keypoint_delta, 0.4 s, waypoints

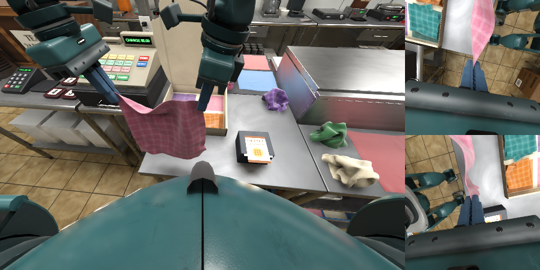R 0 198 243, -23 97 3, 11 -1 99, 2. L -206 191 264, 20 98 -1, -8 0 -100, 2. Base. Head 0 52. Camera 496, 0 79 62, 100 0 0

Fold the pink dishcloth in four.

R498498500507500501506501493 L498503499503500503503500494 B500500500 E499499
